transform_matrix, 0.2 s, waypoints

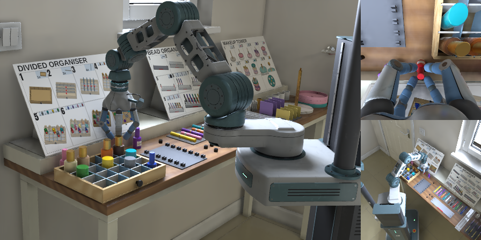R 512 -316 70, 0 0 -100, 100 -1 0, 30, tips 0 -24 157, 24 0 157, 0 25 158, -24 0 157. Base. Camera 512 1222 589, -13 -95 -29, -99 12 5
matrix: 0.008 1.000 -0.002 0.512 1.000 -0.008 -0.001 -0.316 -0.001 -0.002 -1.000 0.070; gripper: 0.030; thumb: 0.000 -0.024 0.157; index: 0.024 0.000 0.157; middle: 0.000 0.025 0.158; ring: -0.024 0.000 0.157
base: 0.000 0.000 0.000

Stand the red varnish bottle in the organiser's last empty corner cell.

matrix: 0.020 1.000 0.002 0.512 1.000 -0.020 -0.002 -0.315 -0.002 0.002 -1.000 0.070; gripper: 0.021; thumb: 0.000 -0.020 0.157; index: 0.020 0.000 0.157; middle: 0.000 0.020 0.158; ring: -0.019 0.000 0.157
base: 0.000 0.000 0.001
